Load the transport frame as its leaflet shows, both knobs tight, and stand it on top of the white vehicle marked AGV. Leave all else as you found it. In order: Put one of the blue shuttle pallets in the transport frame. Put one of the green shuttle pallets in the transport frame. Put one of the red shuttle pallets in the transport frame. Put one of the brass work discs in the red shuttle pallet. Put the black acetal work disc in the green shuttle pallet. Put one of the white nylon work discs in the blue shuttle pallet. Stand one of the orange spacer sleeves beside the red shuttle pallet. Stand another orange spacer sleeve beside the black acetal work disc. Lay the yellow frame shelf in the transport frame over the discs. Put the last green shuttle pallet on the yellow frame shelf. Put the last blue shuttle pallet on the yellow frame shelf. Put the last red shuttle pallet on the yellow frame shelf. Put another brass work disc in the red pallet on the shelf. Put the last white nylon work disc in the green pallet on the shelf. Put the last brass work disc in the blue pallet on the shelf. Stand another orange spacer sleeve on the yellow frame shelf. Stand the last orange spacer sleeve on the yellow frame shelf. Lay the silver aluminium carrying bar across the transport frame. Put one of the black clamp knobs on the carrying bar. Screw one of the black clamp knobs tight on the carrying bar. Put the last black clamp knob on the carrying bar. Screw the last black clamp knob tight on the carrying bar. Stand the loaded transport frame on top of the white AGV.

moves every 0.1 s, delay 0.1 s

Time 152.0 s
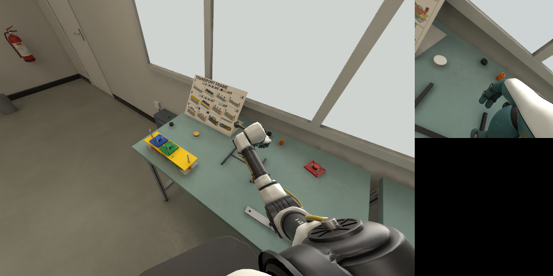C545 R571659386499600500570500572045t514517624i523577625m506576625r490540566l479539560e567623288 E478545

R560497488500506499500
R559498488500505500500
R559499488500505500500
R560500487500506500500
R559503488500506500500
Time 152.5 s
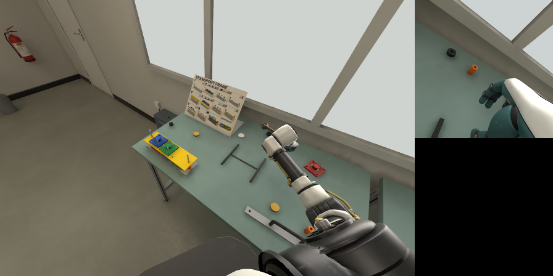C545 R601659381500600500576500565045t514517624i523577625m506576625r490540566l479539560e591611282 E478545

R558506488500506499500
R557510488500505499500
R557512488500505499500
R556513489500505500500
R552513489500506500500
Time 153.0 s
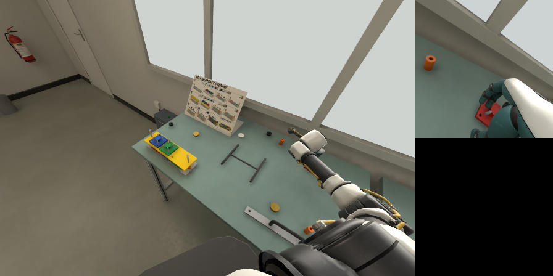C545 R632664375500600500582500557045t514517624i523577625m506576625r490540566l479539560e600602281 E478545

R541511491501504499500
R530508493500503499500
R515503496
hold
hold
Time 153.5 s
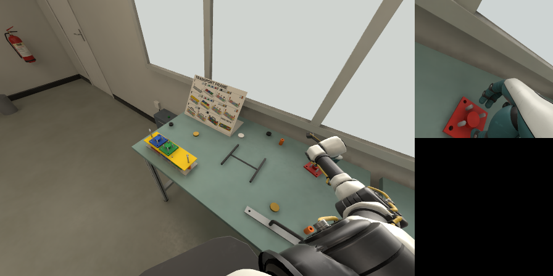C545 R648669372499600500585501552045t514517624i523577625m506576625r490540566l479539560e598601284 E478545

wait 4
R498498499
hold
hold
R498497499
hold
hold
R499506499
